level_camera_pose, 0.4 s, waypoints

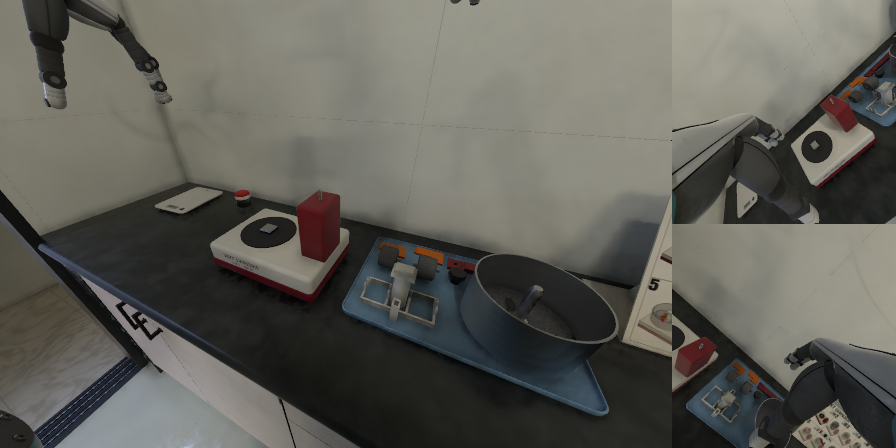R 100 -78 250, 1 100 4, 42 -4 90, 96, tips 15 -12 123, 21 106 124, 4 106 125. L -290 13 341, 0 100 0, -43 0 -90, 96, tips 15 12 123, 21 -106 124, 4 -106 125. Base. Head 25 32. Camera 446, 0 53 85, 100 0 0
R525481313501600504542496590096t500500500i500500500m500500500 L427503335500600500457500410096t500500500i500500500m500500500 B500500500 E500500

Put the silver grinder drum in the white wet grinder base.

R532487312505600503533496594075t500516501i500484501m500485500 L429517336500600500457500410075t500484501i500516501m500515500
